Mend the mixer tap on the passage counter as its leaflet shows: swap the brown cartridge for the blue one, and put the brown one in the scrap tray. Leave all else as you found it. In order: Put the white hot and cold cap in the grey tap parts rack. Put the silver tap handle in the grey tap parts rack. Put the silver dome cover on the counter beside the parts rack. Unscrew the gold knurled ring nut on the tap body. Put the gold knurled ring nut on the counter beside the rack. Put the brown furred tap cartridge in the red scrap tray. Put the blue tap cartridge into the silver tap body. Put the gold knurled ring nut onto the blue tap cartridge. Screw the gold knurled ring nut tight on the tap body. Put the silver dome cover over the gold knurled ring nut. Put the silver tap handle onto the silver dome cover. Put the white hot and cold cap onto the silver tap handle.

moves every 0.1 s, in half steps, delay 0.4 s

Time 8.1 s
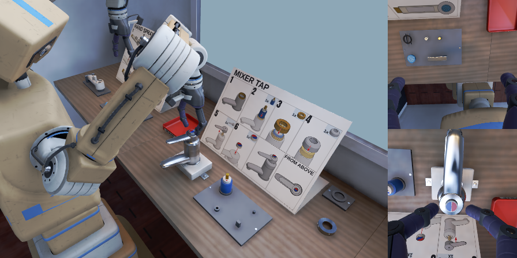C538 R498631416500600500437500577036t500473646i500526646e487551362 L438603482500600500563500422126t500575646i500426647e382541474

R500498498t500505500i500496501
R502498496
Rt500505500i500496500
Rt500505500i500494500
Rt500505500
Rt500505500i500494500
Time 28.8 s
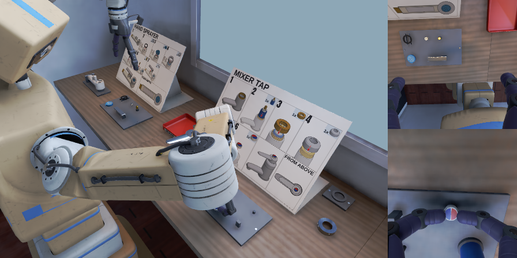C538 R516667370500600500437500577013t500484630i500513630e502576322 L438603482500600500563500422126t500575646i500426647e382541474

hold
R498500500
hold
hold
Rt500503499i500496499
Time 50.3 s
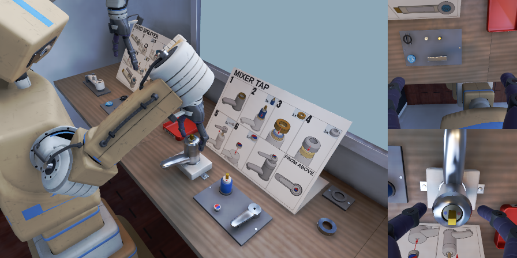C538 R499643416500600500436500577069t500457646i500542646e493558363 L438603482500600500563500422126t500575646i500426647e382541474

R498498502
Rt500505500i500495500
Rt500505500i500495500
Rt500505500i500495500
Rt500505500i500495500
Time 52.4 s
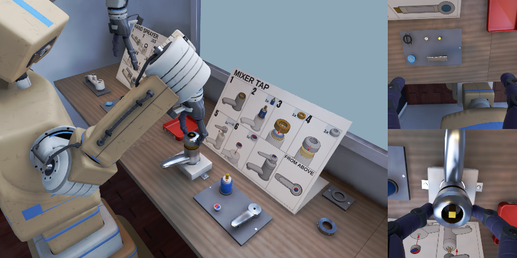C538 R499638416500600500436500577045t500469646i500531646e491555362 L438603482500600500563500422126t500575646i500426647e382541474

R498474500
R496480500
R498486500
hold
hold
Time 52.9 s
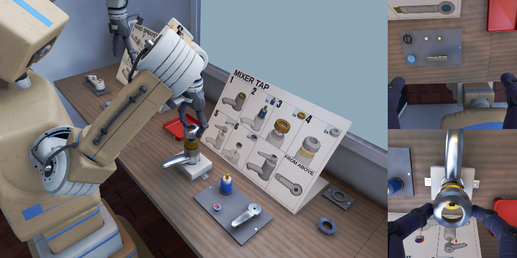C538 R499630416500600500436500577045t500469646i500530646e488551362 L438603482500600500563500422126t500575646i500426647e382541474

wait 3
R496498498
hold
R498498498
hold
hold
R501496484
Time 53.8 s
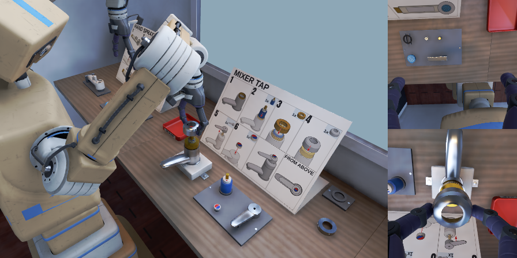C538 R499629416500600500436500577045t500469646i500530646e487551362 L438603482500600500563500422126t500575646i500426647e382541474

R509496464
R516496445
R520496435
R518498431e508500442
R515502429
R512508432
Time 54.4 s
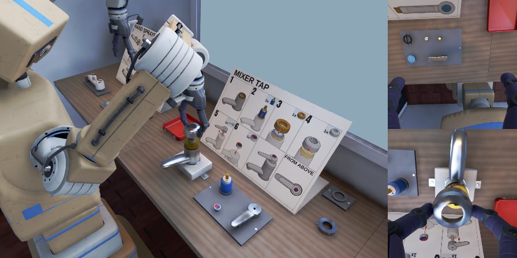C538 R500629411500600500436500577045t500469646i500530646e489551355 L438603482500600500563500422126t500575646i500426647e382541474

R510516434
R506524432
R502530432
R500532434
R500532436
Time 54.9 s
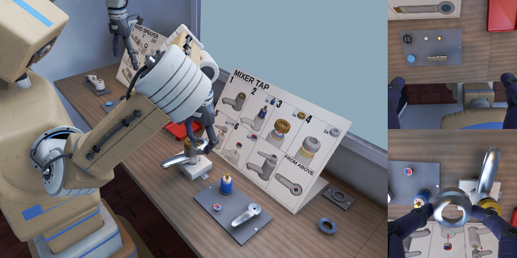C538 R505631393500600500436500577045t500469646i500530646e492553338 L438603482500600500563500422126t500575646i500426647e382541474

R500532438e502528448
R500534436
R500532438
R500534442
R500540450
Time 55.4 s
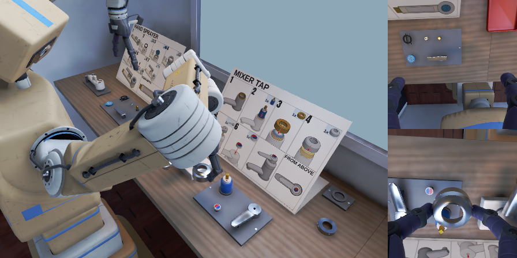C538 R506640375500600500436500577045t500469646i500530646e494561321 L438603482500600500563500422126t500575646i500426647e382541474

R501548460
R501556472
R499560482
R500550490
R498534494
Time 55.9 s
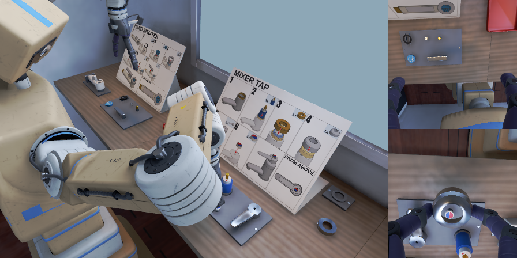C538 R507651360500600500436500577045t500469646i500530646e495573308 L438603482500600500563500422126t500575646i500426647e382541474

R496520498
R496514500
R496510500
R496508500
hold
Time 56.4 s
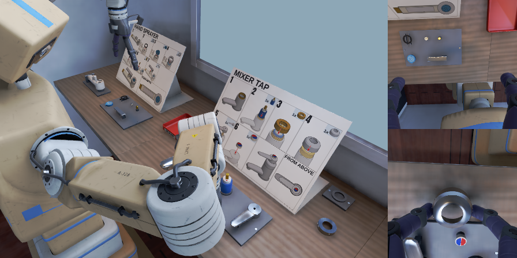C538 R508664356500600500436500577045t500469646i500530646e497581307 L438603482500600500563500422126t500575646i500426647e382541474

hold
hold
hold
hold
R498496502
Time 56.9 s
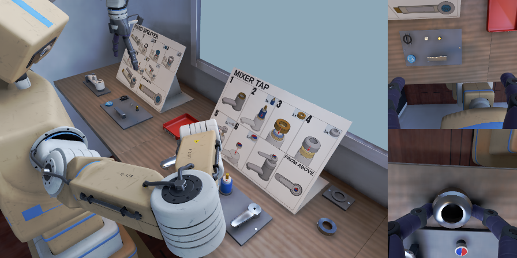C538 R507667356500600500436500577045t500469646i500530646e497582307 L438603482500600500563500422126t500575646i500426647e382541474

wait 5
R496498500
hold
hold
hold
Rt500512497i500483496
Rt500499500i500499500
R498494500t500498500i500502500
Rt500496500i500504500
Rt500491500i500510500
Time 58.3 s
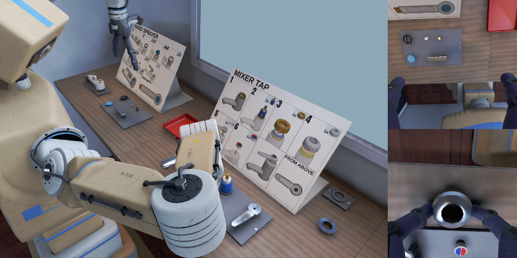C538 R507667357500600500436500577045t500469646i500530646e497581307 L438603482500600500563500422126t500575646i500426647e382541474

Rt500490500i500510500
Rt500494500i500507500
hold
hold
hold
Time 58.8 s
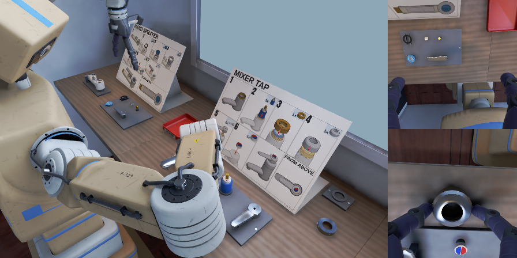C538 R507666357500600500436500577060t500461646i500537647e497581307 L438603482500600500563500422126t500575646i500426647e382541474

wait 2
R496480500
R498460500
R498444502
R496436506500504500500
R495438520500516500500
R497444532500528500500e497450532
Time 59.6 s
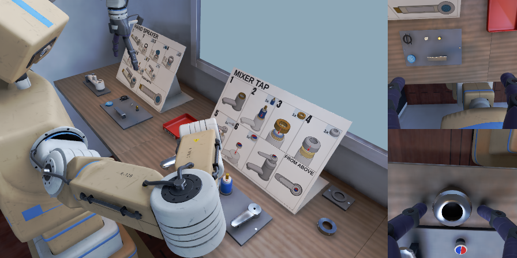C538 R507664357500600500436500577068t500457646i500542647e496580306 L438603482500600500563500422126t500575646i500426647e382541474

R495452540500532500500
R493456540500534500500
R494456542500536502500
R496456542500534502500
R496454546500534500500
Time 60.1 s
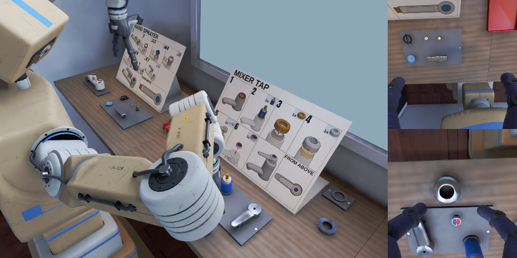C538 R507649361501600500448500585068t500457646i500542647e495570311 L438603482500600500563500422126t500575646i500426647e382541474

R496456546500534500500
R494458548502534500500
R492464548502534500500
R490474548500534500500e494476548
R490484548500534500500
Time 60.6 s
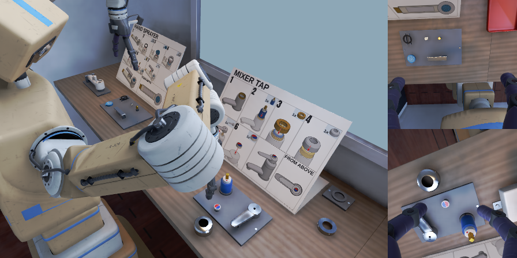C538 R507638373501600499478501598068t500457646i500542647e494560323 L438603482500600500563500422126t500575646i500426647e382541474

R488490550500534500500
R488490550502536500500e494484548
R488492550502534500500e488480546
R488490550502534500500
R486490551502534500500
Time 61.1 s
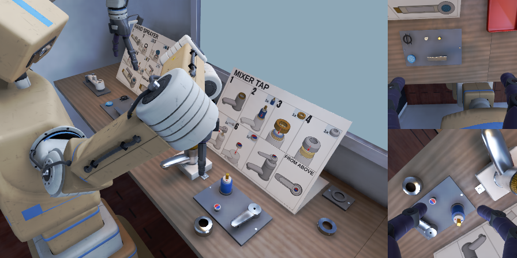C538 R505631386500600499510501600068t500457646i500542647e493555335 L438603482500600500563500422126t500575646i500426647e382541474

R486492553500534500500
R486492551500534498500
R486490551500534498500
R486488549502534500500
R486492547502534500500
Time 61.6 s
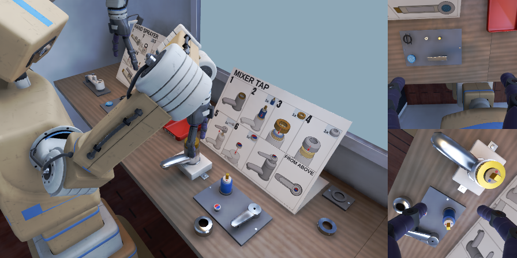C538 R502630400500600499541501591068t500457646i500542647e491551348 L438603482500600500563500422126t500575646i500426647e382541474

R489506540502528500500
R493520530502520500500
R495530516502510500500e507514518
R494532504
R496520498
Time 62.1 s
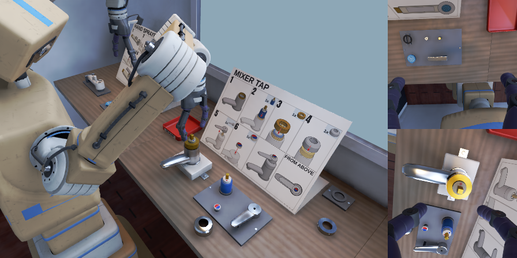C538 R499628413500600499567501574068t500457646i500542647e489552360 L438603482500600500563500422126t500575646i500426647e382541474

R498504498500500500500
hold
hold
R496504498
R496510498
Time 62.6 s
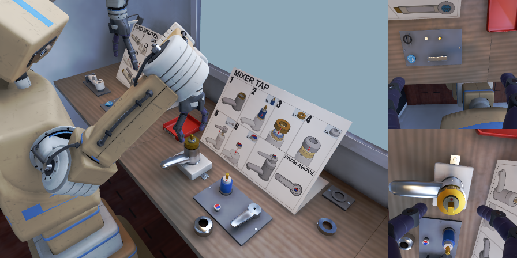C538 R499635416500600500572501569068t500457646i500542647e491555362 L438603482500600500563500422126t500575646i500426647e382541474

R496518498
R496522498
R498522498
R498522498
R498518498
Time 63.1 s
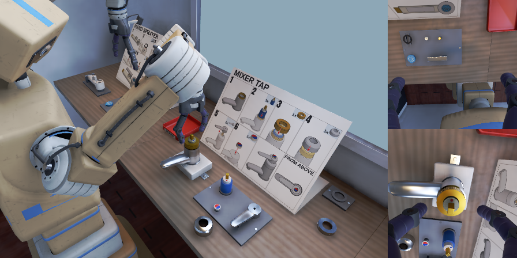C538 R498637416500600499572501569068t500457646i500542647e492556362 L438603482500600500563500422126t500575646i500426647e382541474

R496512498
hold
hold
hold
R498496498t500505500i500495500
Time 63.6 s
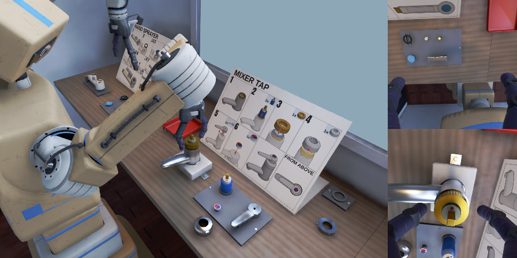C538 R498643416500600499572501569068t500457646i500542647e494559363 L438603482500600500563500422126t500575646i500426647e382541474

R496494498
Rt500505500i500495500
Rt500505500i500495500
Rt500505500i500495500
Rt500505500i500495500
Rt500505500i500495500
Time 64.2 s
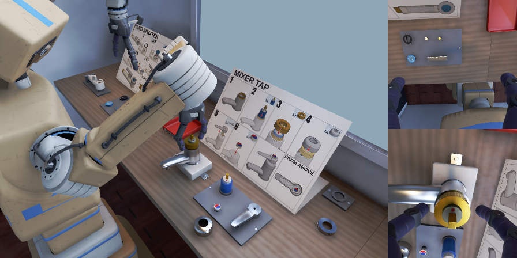C538 R498643416500600499572501569061t500461646i500538647e494559362 L438603482500600500563500422126t500575646i500426647e382541474

Rt500505500i500495500
Rt500505500i500495500
Rt500501500i500495500
Rt500508498i500488497
R498498498500492500500t500521493i500469489
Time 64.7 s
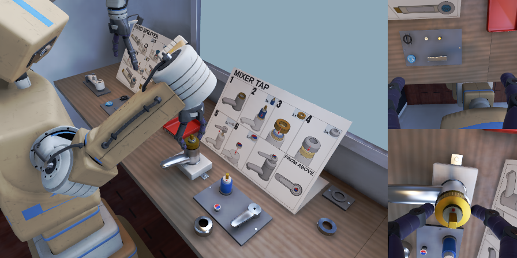C538 R498643416500600499572501569047t500469646i500532647e494559362 L438603482500600500563500422126t500575646i500426647e382541474

R496496498500484500500t500533486i500454476
R496496498500474498500t500534485i500452474
R496496500500464498500t500535484i500451473
R496496500500454500500
R498496500500446500500e492492504
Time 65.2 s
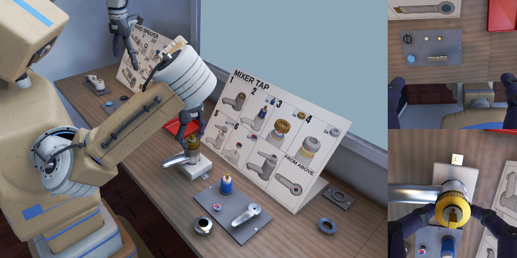C538 R498643416500600499568501573040t500472645i500528646e494559362 L438603482500600500563500422126t500575646i500426647e382541474

R498496500500438500500
R496496500500430500500
R496496500500422500500
R496496500500418500500e488488504
R496496500500418500500
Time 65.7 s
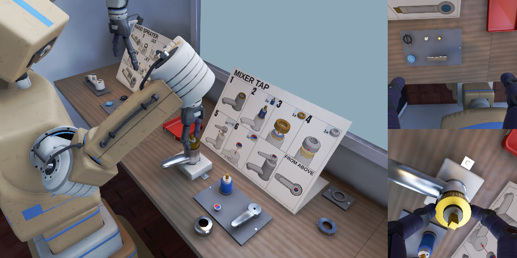C538 R498643416500600500530500595039t500473645i500528646e493557362 L438603482500600500563500422126t500575646i500426647e382541474

R496496500500424500500e498500504
R496496500500432500500
R496496500500446500500
R496496500500468500500
hold
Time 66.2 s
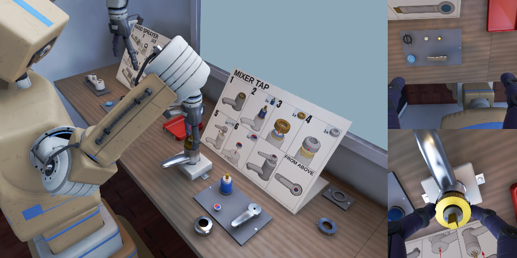C538 R498643416500600500459500591039t500473645i500528646e491555362 L438603482500600500563500422126t500575646i500426647e382541474

hold
R496496500500476500500
R496496500500450500500e502504506
R494496500500428500500
R494496500500412500500
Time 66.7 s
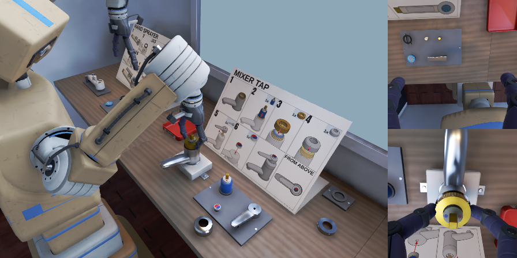C538 R498643416500600500436500577039t500473645i500528646e491555362 L438603482500600500563500422126t500575646i500426647e382541474

R494496500500400500500e502504504
R494496500500394500500
R494496500500394500500e502504504
R494496500500392500500
R494496500500390500500e500502504
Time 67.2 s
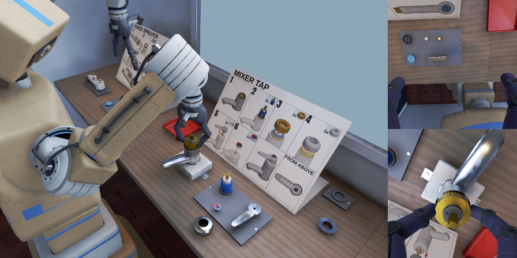C538 R498643416500600500402500519039t500472645i500528646e491555362 L438603482500600500563500422126t500575646i500426647e382541474

R494496500500392500500e504506504
R494496498500390500500
R494496498500392500500e502504504
R492496498500392500500
R494496498500392500500e500502504
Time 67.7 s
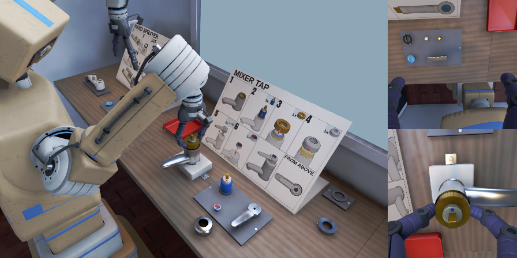C538 R498643416500600500431500428039t500472645i500528646e491555362 L438603482500600500563500422126t500575646i500426647e382541474

R494496498500392500500
R494496498500392500500e500502506
R494498498500392500500e504506506
R494498498500390500500
R494498498500392500500e502506504
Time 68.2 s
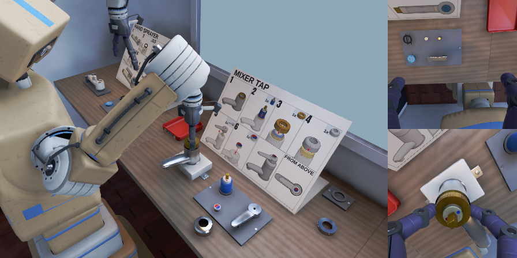C538 R498643416500600500524500403039t500473645i500528646e491554362 L438603482500600500563500422126t500575646i500426647e382541474

R496498498500392500500
R496498498500404500500
R496498498500422500500
R498498498498440500500
R498498498498460500500
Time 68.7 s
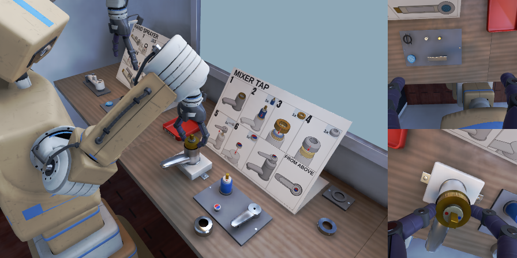C538 R498643416500600500594500467039t500473645i500528646e491555362 L438603482500600500563500422126t500575646i500426647e382541474

R498498498500480500500
hold
hold
R498496498500500500500
hold
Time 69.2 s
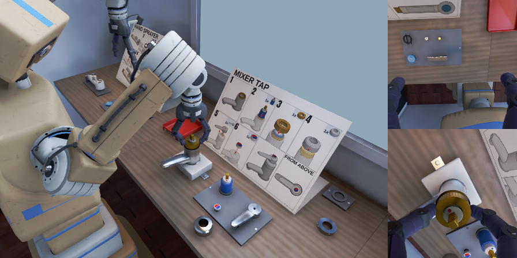C538 R498643416500600500599500515039t500473645i500528646e489553363 L438603482500600500563500422126t500575646i500426647e382541474

R496494498
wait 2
Rt500526490i500461483
R496496498t500509498i500485497
Rt500499500i500501500
R498496498500504500500t500497500i500503500
R498498498500522500500t500495500i500504500
R498498500500546500500t500488500i500510499
R498498500500574500500i500511499
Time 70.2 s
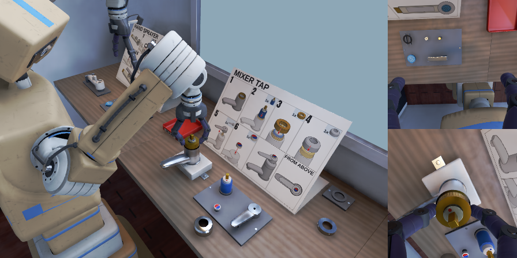C538 R498643416500600500599500515041t500472645i500530647e489553362 L438603482500600500563500422126t500575646i500426647e382541474

R498498500500594500500i500506500
R498498500500602500500t500498500
R498496500500602500500
R496498500500602500500i500499500
R496498498500604500500
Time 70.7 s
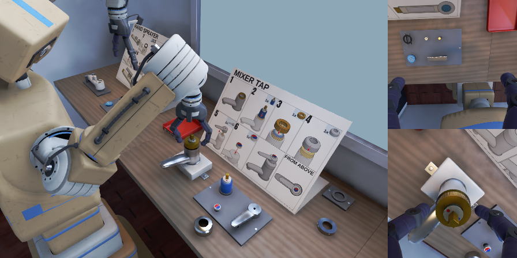C538 R498643416500600500593500464065t500460645i500541646e491555362 L438603482500600500563500422126t500575646i500426647e382541474

R496498498500604500500
R498496498500606500500e506508506
R498498498500602500500e496496506
R496496500500604500500
R496496498500604500500e500504506
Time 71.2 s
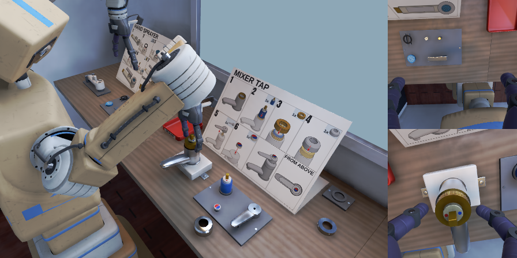C538 R498643416499600501524501403064t500459645i500540647e495559362 L438603482500600500563500422126t500575646i500426647e382541474

R498496498500602500500e496498506
R498496500500604500500
R498498500500602500500e498500508
R498498500500604500500
R496498500500606500500e500504506
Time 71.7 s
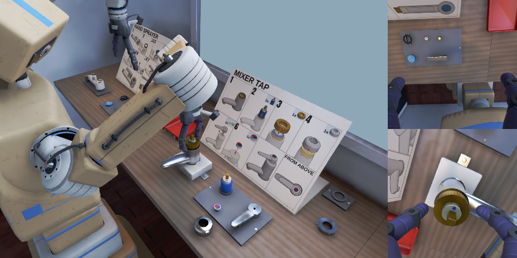C538 R498643416500600501435501424064t500459645i500540647e494559362 L438603482500600500563500422126t500575646i500426647e382541474

R498498498500604500500e496498506
R498496498500602500500
R498496498500604500500e502504506
R498500500500604502500e496498506
R498498502500604500500
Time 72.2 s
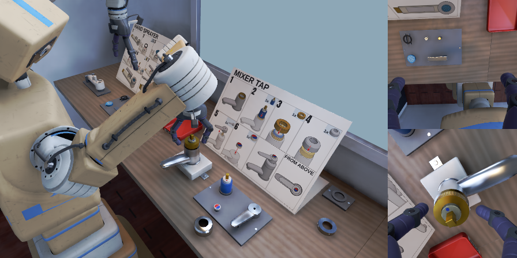C538 R498643416501600501400501509064t500459645i500540647e494559362 L438603482500600500563500422126t500575646i500426647e382541474

R498498500500604500500e500502504
R498498498500602500500e500500502
R498496498500604500500
R498496498500602500500e500500502
R498498498500606500500
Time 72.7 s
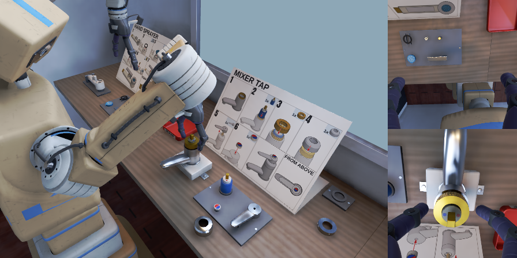C538 R498643416500600500450500587064t500459645i500540647e494559363 L438603482500600500563500422126t500575646i500426647e382541474

R496496498500602500500e502506504
R498498498500600500500
R498496500500578500500e502506502
R498498498500556500500e496494502
R496498498500530500500
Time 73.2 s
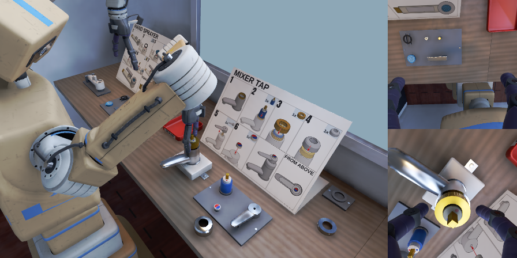C538 R498643416500600499544501590064t500459645i500540647e495560362 L438603482500600500563500422126t500575646i500426647e382541474

hold
hold
hold
R498496500500500498500t500505501i500495500
hold
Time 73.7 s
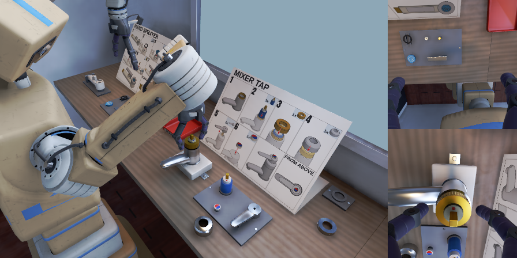C538 R498643415499600499578501563064t500459645i500540647e495559362 L438603482500600500563500422126t500575646i500426647e382541474

Rt500505500i500495500
Rt500505500i500495500
Rt500505500i500495500
Rt500505500i500495500
Rt500505500i500495500
Rt500505500i500495500
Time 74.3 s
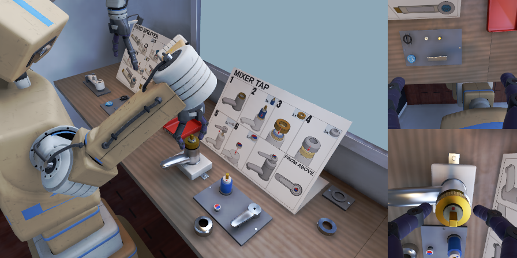C538 R498643415500600499578500563054t500465646i500536647e495559362 L438603482500600500563500422126t500575646i500426647e382541474

Rt500502500i500499500
Rt500513496i500481494
Rt500526490i500462484
Rt500535483i500451473
Rt500534484i500452474
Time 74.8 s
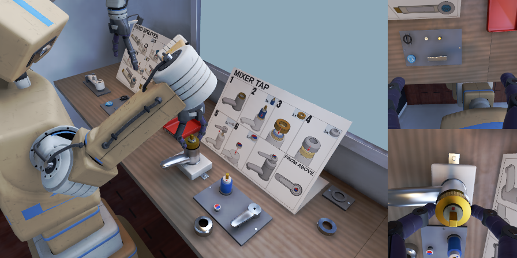C538 R498643415500600499578500563040t500472646i500529646e495559362 L438603482500600500563500422126t500575646i500426647e382541474

Rt500534484i500451474
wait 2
R496496500500476500500
R496498500500450500500
R496498500500424500500e490490504
R496496500500406500500
R496496500500396500500
R496498500500392500500
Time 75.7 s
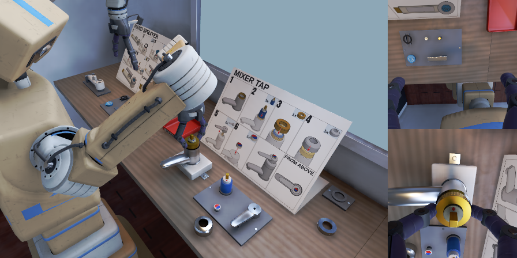C538 R498643415500600499570500571039t500473645i500529646e494559362 L438603482500600500563500422126t500575646i500426647e382541474

R496496500500396500500e484486507
R496496500500394500500
R496496500500396500500e496500508
R494496500498394500500
R494496500500394500500e502504508
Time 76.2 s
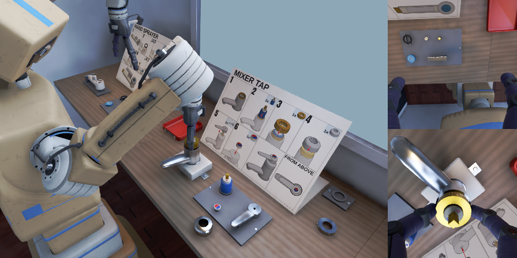C538 R498643415501600500489500599039t500473645i500529646e491555362 L438603482500600500563500422126t500575646i500426647e382541474

R494496500500396500500
R494498500500396500500e500502506
R494498500500396500500
R494498500500392500500e500502506
R494498498500392498500e504506506
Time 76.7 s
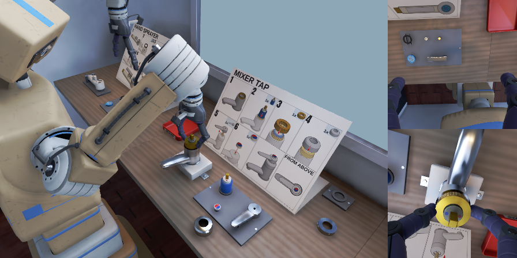C538 R499643416500600500411500546039t500473645i500528646e491555362 L438603482500600500563500422126t500575646i500426647e382541474

R494498498500394500500
R494498498500394500500e502506506
R494498498500394500500
R494498498500392500500e502504506
R494498498500394500500
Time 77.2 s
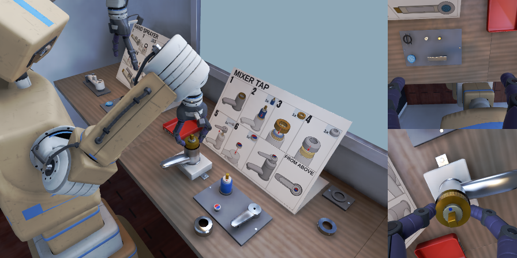C538 R498643416500600501412501453039t500473645i500528646e491554362 L438603482500600500563500422126t500575646i500426647e382541474

R496498498500394500500e500502506
R496498498500394498500e504508504
R496498498500396500500
R496498498500396500500e500502504
R496498498500394500500
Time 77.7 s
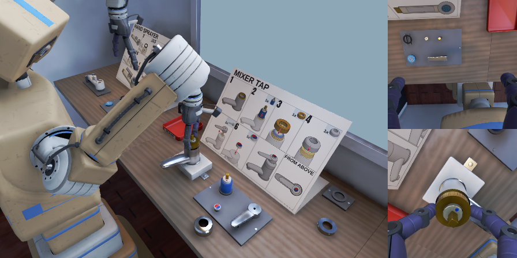C538 R498643416499600501490500400039t500473645i500528646e491554362 L438603482500600500563500422126t500575646i500426647e382541474

R496498498500396500500e500500504
R496498498500394500500e504506504
R496498498500394500500
R496498498500398500500
R496498498500418500500
